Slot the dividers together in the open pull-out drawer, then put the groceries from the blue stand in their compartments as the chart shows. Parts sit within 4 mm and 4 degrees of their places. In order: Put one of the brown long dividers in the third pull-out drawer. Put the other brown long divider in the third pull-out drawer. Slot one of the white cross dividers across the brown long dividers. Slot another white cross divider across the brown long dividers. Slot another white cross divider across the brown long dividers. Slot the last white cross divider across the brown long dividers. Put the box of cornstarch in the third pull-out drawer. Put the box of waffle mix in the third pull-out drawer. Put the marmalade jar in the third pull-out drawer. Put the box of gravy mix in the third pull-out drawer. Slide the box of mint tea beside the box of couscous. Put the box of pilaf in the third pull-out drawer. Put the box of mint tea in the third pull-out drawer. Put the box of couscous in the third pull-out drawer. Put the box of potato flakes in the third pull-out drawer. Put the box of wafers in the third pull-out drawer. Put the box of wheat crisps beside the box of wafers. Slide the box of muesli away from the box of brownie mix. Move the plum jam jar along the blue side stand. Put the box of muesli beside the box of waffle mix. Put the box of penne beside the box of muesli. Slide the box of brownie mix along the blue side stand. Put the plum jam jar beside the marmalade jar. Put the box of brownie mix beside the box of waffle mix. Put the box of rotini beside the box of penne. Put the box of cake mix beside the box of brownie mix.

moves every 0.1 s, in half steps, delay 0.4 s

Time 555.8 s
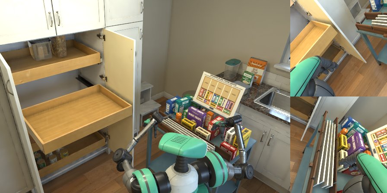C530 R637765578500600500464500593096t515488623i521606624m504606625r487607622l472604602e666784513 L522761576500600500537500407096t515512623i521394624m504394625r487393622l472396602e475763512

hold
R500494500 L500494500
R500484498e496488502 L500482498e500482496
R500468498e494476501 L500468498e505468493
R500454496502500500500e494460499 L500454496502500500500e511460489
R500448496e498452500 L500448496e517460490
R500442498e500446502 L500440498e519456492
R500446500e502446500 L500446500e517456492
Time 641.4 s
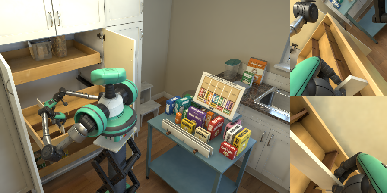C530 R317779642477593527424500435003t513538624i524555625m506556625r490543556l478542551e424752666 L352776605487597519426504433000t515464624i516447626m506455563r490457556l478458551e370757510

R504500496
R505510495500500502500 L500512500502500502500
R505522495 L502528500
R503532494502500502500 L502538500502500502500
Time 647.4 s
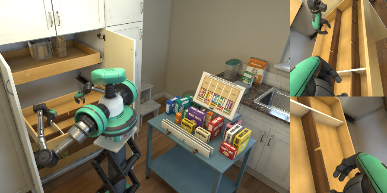C530 R371773679506594533402500518024t515527624i523566625m506566625r490540565l479539560e466759684 L345754581480598506472500404013t515473624i515434625m507457574r490459566l479461559e373745488

B486505460
B481506446
B477508435
B475509429
B475509428
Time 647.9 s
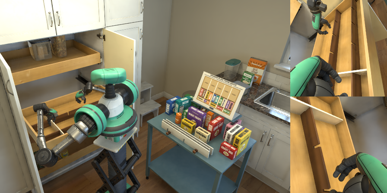C530 R374773681507594533402500521024t515527624i523566625m506566625r490540565l479539560e470759683 L346754584481598506470500405013t515473624i515434625m507457574r490459566l479461560e372745490

B476509432
B479508440
B484506452
B489503468
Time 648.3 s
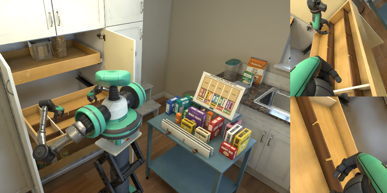C530 R400773686512594531407500538024t515527624i523566625m506566625r490540565l479539560e494759671 L356753595482598510454500411013t515473624i515434625m507457574r490459566l479461559e364745498

B495502485
B499500492
B501500489
B501499480
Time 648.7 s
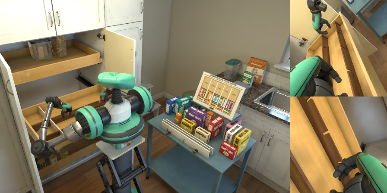C530 R426773685517594529415499553024t515527624i523566625m506566625r490540565l479539560e516759656 L366753604484598513439500421013t515473624i515434625m507457574r490459566l479461560e358745508

B502499471
B503499462
B503499455
R500500502 B503499447
